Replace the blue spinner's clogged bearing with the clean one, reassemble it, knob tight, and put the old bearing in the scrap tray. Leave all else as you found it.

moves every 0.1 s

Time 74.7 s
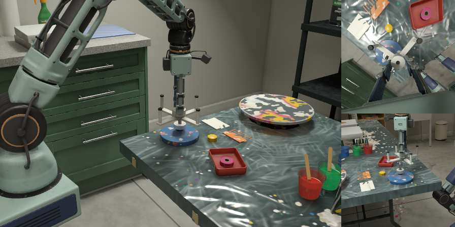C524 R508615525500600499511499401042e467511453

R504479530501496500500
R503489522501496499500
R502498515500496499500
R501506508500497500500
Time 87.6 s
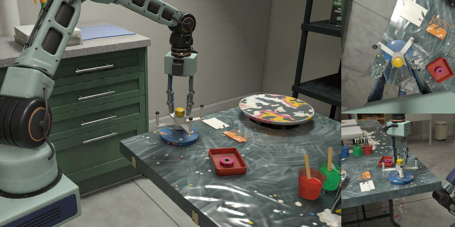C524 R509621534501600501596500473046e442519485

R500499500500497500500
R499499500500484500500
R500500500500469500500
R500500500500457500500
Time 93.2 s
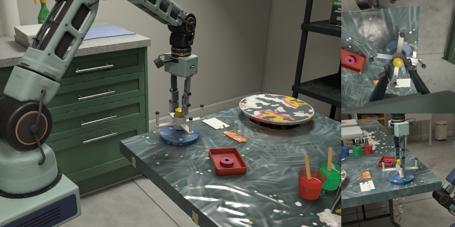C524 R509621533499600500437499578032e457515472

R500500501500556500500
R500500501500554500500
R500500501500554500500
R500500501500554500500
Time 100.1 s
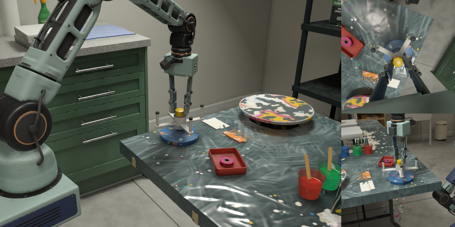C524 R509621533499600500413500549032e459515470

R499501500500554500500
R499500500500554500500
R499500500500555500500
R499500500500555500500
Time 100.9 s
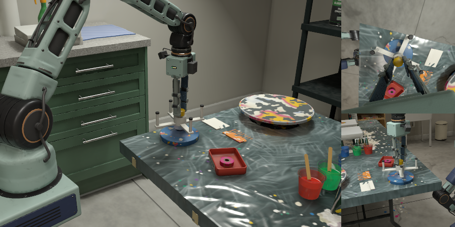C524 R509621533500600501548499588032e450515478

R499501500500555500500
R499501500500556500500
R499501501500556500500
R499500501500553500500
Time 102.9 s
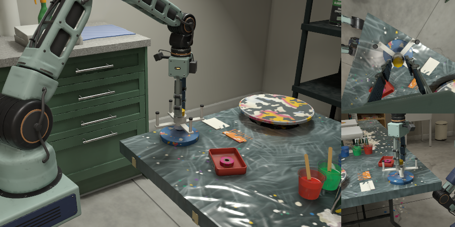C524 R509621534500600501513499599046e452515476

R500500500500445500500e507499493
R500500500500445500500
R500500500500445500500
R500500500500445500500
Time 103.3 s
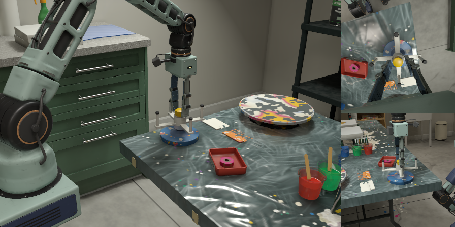C524 R509621533500600500435500576046e455515473

R500500500500445500500
R500500500500445500500
R500500499500446500500
R500500500500445500500
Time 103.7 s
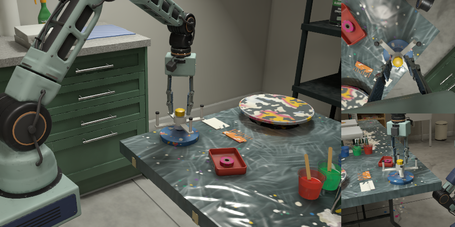C524 R509621533500600500400500502046e460515469

R500500500500445500500
R500500500500445500500
R500500500500446500500
R500500500500445500500
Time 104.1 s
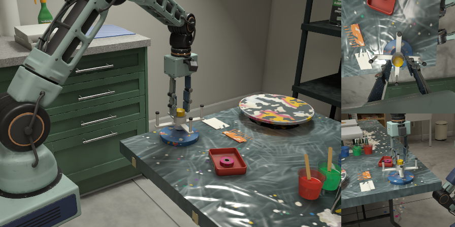C524 R509621533500600500432500427046e465515466

R500500500500445500500
R500500500500445500500
R500501500500446500500
R500500500500446500500
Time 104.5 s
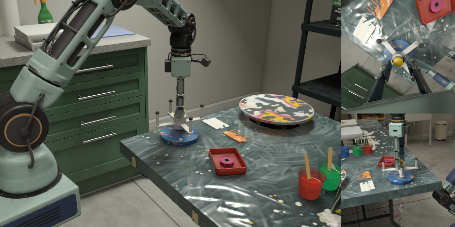C524 R509621533500600500508500400046e470517462

R500500500500453500500
R500500500500462500500
R500500500500478500500
hold
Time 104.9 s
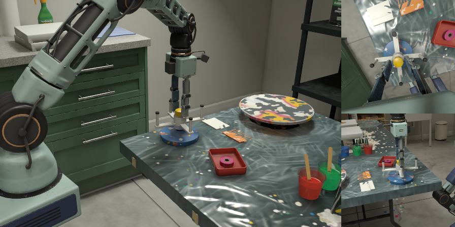C524 R509621533501600500552499415046e473518460

hold
R500500500500501500460
R500500500500500500460
R500500500500500500460
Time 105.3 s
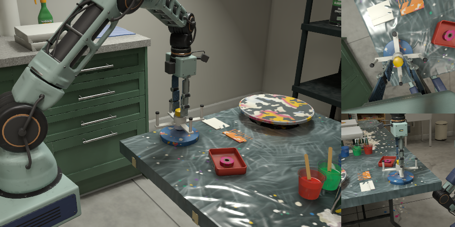C524 R509621533501600500552499415034e473518460

R500500500500500500461
hold
hold
hold
hold
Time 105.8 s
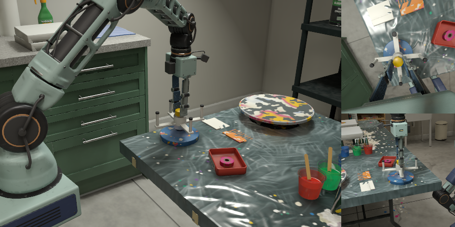C524 R509621533501600500552499414032e473518460

R500500501500516500500
R500500501500533500500
R499500500500544500500
R499500500500551500500
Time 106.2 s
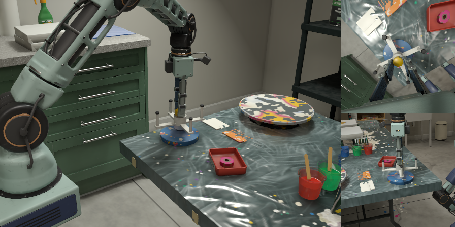C524 R509621533500600500511500401032e471517461

R499500500500553500500
R499500500500554500500
R499500500500556500500
R499501500500556500500
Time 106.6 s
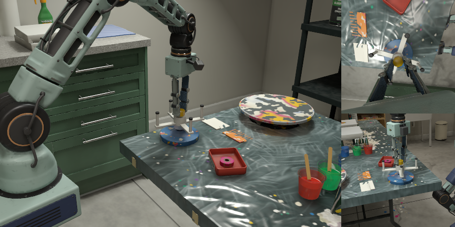C524 R509621533500600500435500424032e466516465

R499501500500555500500
R499500500500554500500
R499500500500554500500
R499500500500554500500
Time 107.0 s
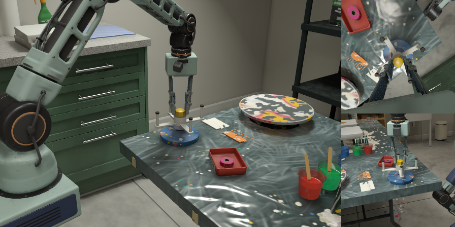C524 R509621533500600500400500498032e461515469

R499501500500554500500
R499501500500555500500
R499501500500556500500
R499501500500554500500
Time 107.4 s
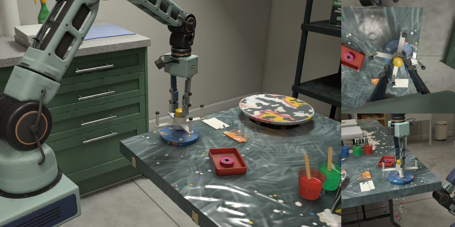C524 R509621533500600500431499573032e457515472

R499501500500555500500
R499501500500555500500
R499501500500556500500
R499501500500555500500
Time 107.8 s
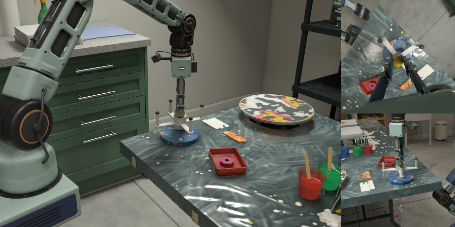C524 R509621533500600501509499600032e452515476

R499501500500554500500
R499501500500555500500
R499501500500555500500
R499501500500554500500
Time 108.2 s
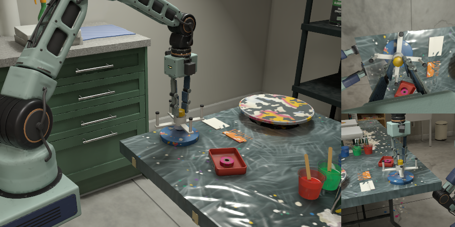C524 R509621533500600501580499560032e448516480

R499501500500554500500
R499501500500553500500
R499501501500547500500
R499501501500538500514
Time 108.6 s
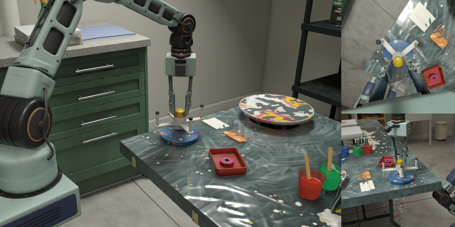C524 R509621533501600500599499486032e443518484

R499501500500521500500
R499501500500507500500
R501500500500501500500
R501500500500497500500
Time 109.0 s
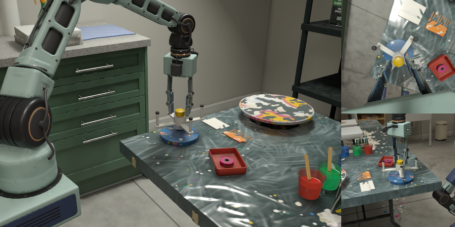C524 R509621533501600500595500467046e442519485

R500500500500483500500
R500500500500467500500
R501500499500455500500
R501500499500447500500
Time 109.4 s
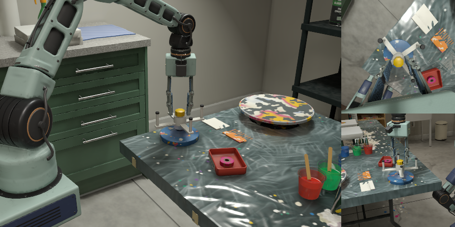C524 R509621534500600500599499512046e445517483

R500499500500446500500
R500499500500446500500
R500500500500445500500
R500500500500446500500
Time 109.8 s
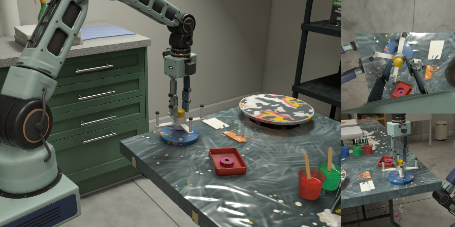C524 R509621533500600500558499581046e449516478

R500500500500445500500
R500500500500445501500
R500500500500445501500
R500500500500445500500
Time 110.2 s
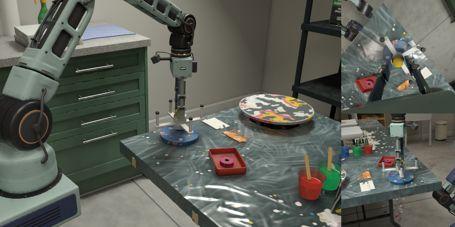C524 R509621533499600500479500598046e454515474

R500500500500445500500
R500500500500445500500
R500500500500445500500
R500500500500445500500
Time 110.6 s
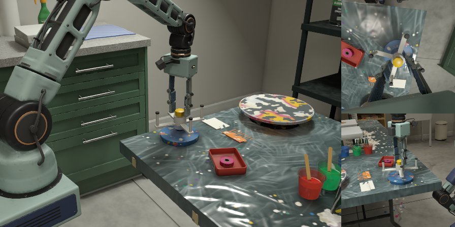C524 R509621533500600500413500549046e459515471

R500501500500446500500e508500494
R500501500500445500500
R500500500500445500500
R500500500500445500500
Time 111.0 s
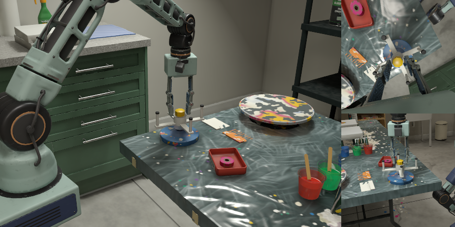C524 R509621533500600500402500479046e463515467

R500500500500445500500
R500500500500447500500
R500500500500452500500
R500500500500460500500
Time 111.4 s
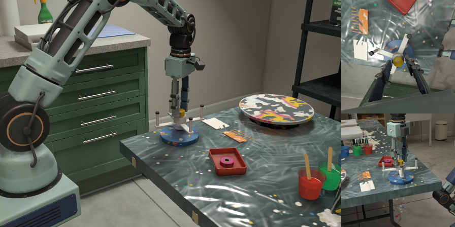C524 R509621533500600500456500410046e467516464

R500500500500477500500
R500500500500492500500
hold
R500500500500501500460
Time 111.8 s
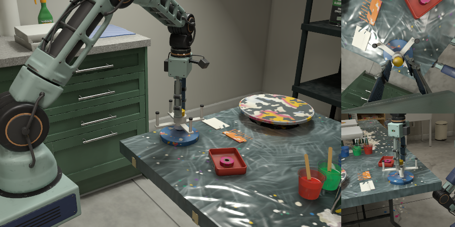C524 R509621533500600500477500403046e468516463

R500500500500501500460
R500500500500500500460
R500500500500500500463
hold
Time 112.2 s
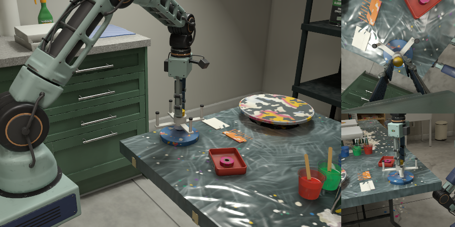C524 R509621533500600500476500403032e468516463

hold
hold
hold
R500500500500521500500
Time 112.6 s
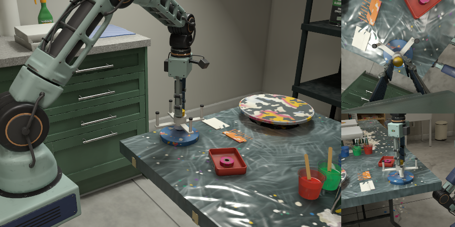C524 R509621533500600500472500404032e468516463

R500500500500543500500
R500500500500551500500
R500500500500554500500
R500500500500555500500
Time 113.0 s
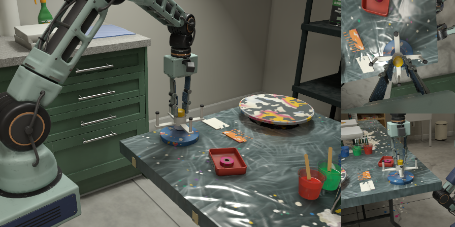C524 R509621533500600500412500452032e464515466

R500500499500555500500
R499500499500555500500
R499500499500555500500
R499500500500554500500
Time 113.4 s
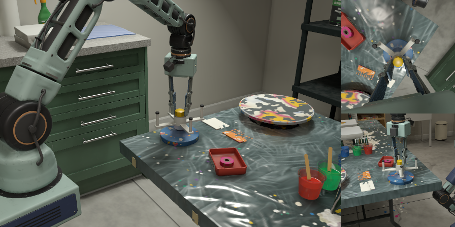C524 R509621533500600500406500534032e460515470

R499500500500555500500
R499500500500555500500
R499500500500555500500
R498500500500554500500
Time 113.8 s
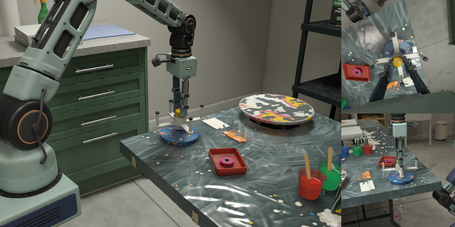C524 R509621533500600500462500592032e455515474

R498500500500554500500
R498500500500555500500
R498500500500555500500
R498500500500556500500
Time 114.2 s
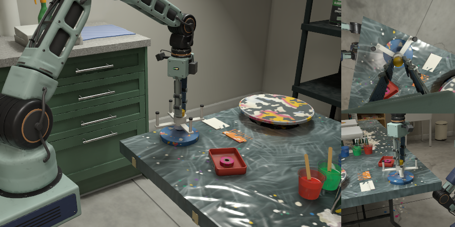C524 R509622533500600500543500590032e451515478

R498500500500554500500
R498500501500555500500
R498500501500554500500
R499500501500553500500
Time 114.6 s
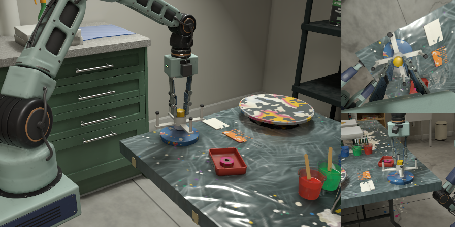C524 R509622533500600500595500530032e446517482

R499500501500548500500
R499500500500531500500
hold
hold
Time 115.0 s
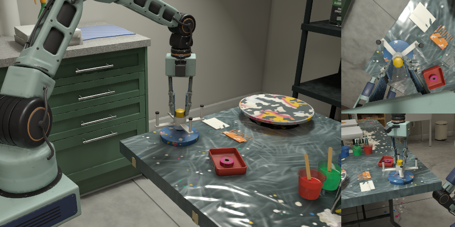C524 R509622534501600500600499495032e444518484

R499500500
R499500500500501500519
hold
hold
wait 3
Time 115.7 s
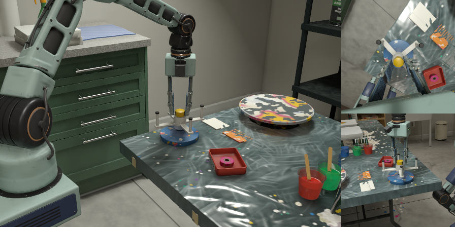C524 R509622534501600501600499494043e444518484

hold
hold
R500498500500500500518
R500487499
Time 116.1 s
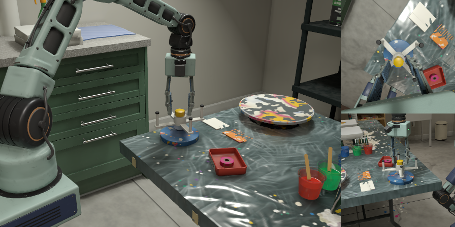C524 R509621534501600501600499494058e444518484

R500475499
R501465500
R501463501
R500469500
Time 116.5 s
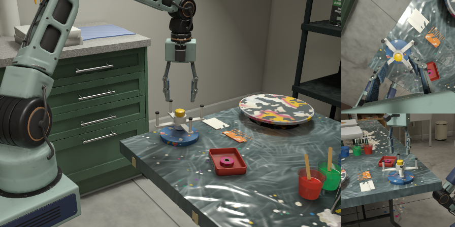C524 R509607533501600501600499494070e442514480

R500479500
R500489501
hold
hold
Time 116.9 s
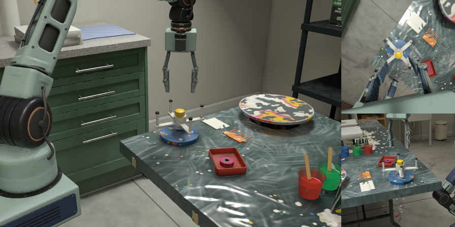C524 R509601534501600501600499494070e442513479

hold
hold
hold
hold
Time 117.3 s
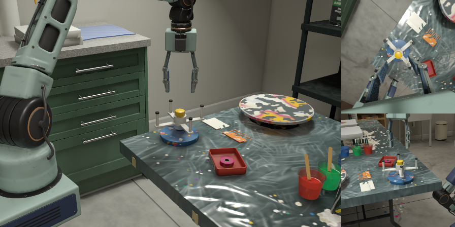C524 R509602534501600501600499494070e442513479

hold
hold
hold
hold
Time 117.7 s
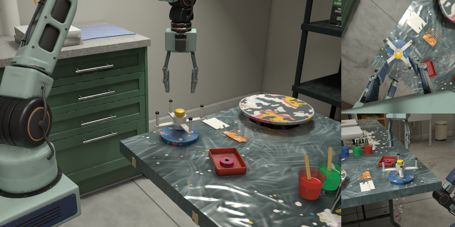C524 R509602534501600501600499494070e442513479

done
